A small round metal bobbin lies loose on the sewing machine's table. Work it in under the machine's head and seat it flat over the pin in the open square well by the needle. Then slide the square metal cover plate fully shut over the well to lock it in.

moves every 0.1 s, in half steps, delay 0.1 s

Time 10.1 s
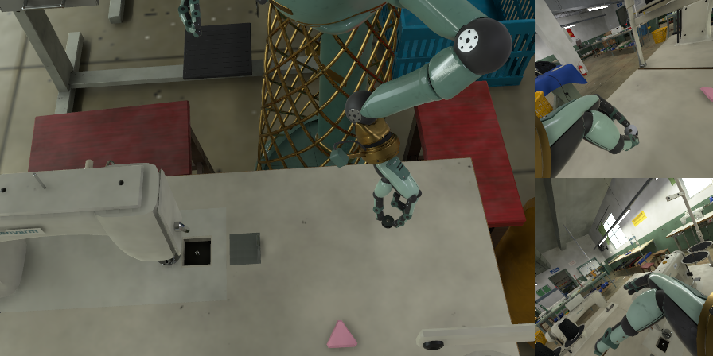C560 R482648401545518412411499454080t513490603i518589604m503589605e446619480 L537733361479592466416501554009t513476605i513448605m505462553e563654385

L428502497500540502500t501487496i502512496
L430502497500540502500
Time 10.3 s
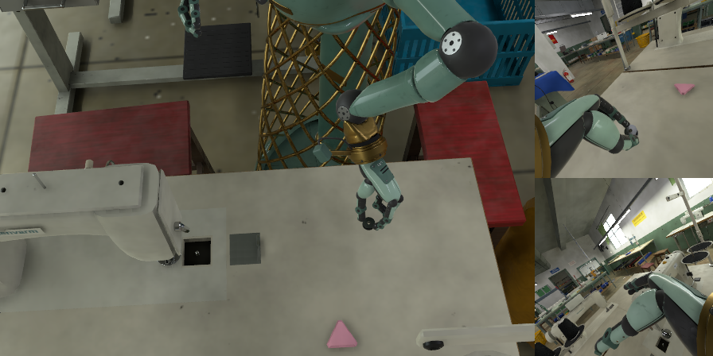C560 R482648401545518412411499454080t513490603i518589604m503589605e445619481 L531733361475591468423500563008t513476605i513448605m505462553e560654385

L432500497500538500500
L430500495500538500500
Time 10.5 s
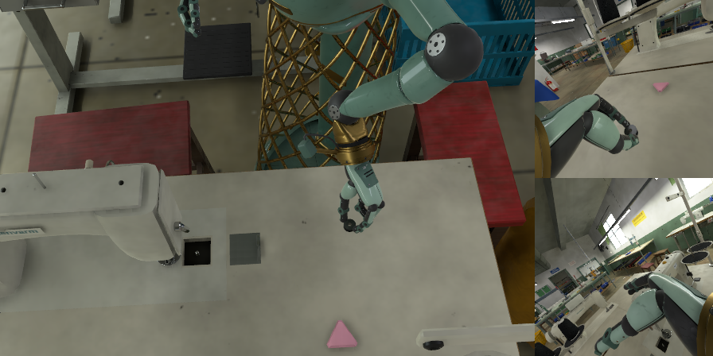C560 R482648401545518412411499454080t513490603i518589604m503589605e446619481 L523733360470591473433500574008t513476604i513448605m505462553e555653383

L430500495500538502500
L430500495500538502500
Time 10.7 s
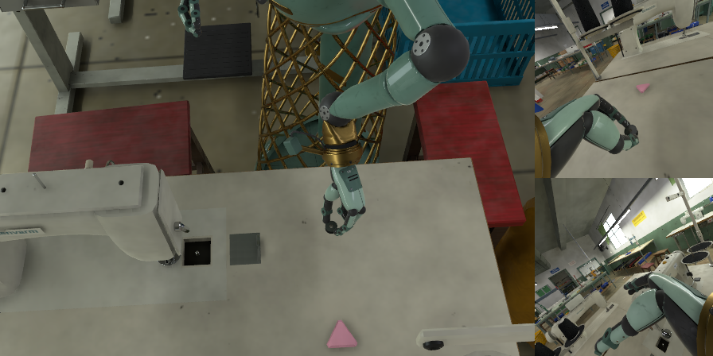C560 R482648401545518412411499454080t513490603i518589604m503589605e446619480 L514733360466592478447500585008t513476604i513448605m505462553e549652382

L430500497500538500500
L430500497500538500500
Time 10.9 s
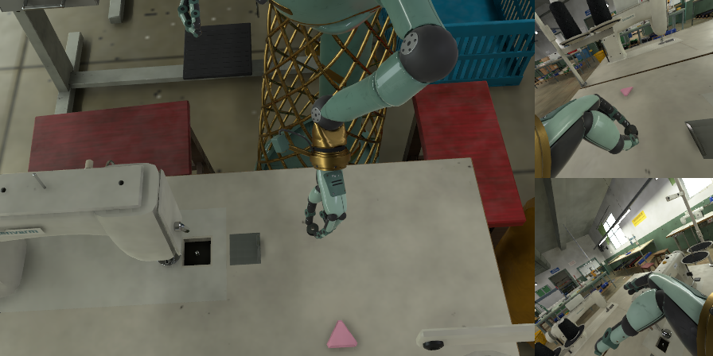C560 R482648401545518412411499454080t513490603i518589604m503589605e446619480 L508733359464592482457500590008t513476604i513448605m505462553e547652382

L430500495500538502500
L432500495500538502500
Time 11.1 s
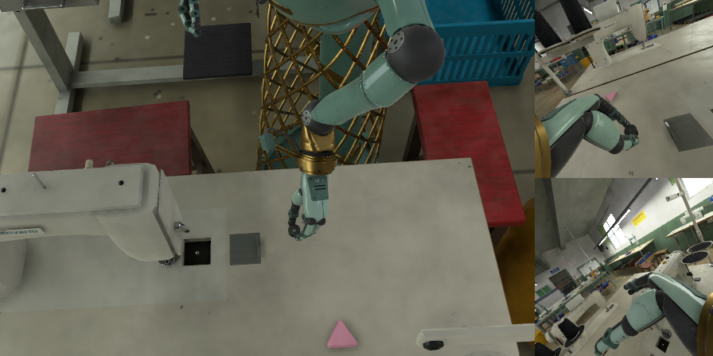C560 R482648401545518412411499454080t513490603i518589604m503589605e446619480 L498734359461592489473500596008t513476604i513448605m505462553e541651382

L430500495500538500500
L428502495500538500500
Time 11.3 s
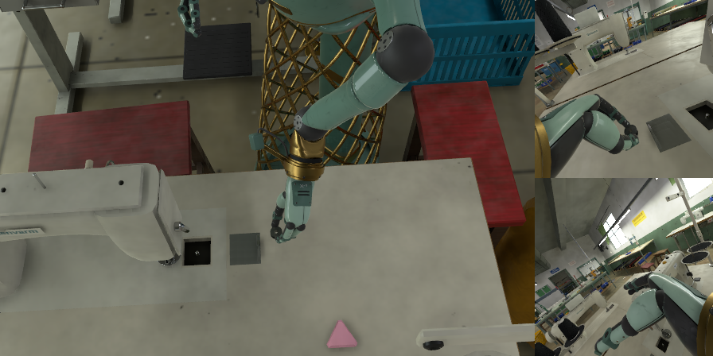C560 R482648401545518412411499454080t513490603i518589604m503589605e446619480 L490734358460592495488500599008t513476604i513448605m505462553e537651382

L428506495500536502500
L432510495500534502500
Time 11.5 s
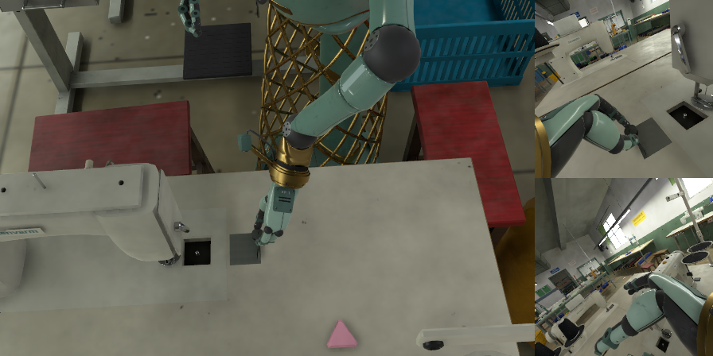C560 R482648401545518412411499454080t513490603i518589604m503589605e446619480 L484735358460592499498500600008t513476604i513448605m505462553e535651382

L438512496500530500500
L448512497500524500500
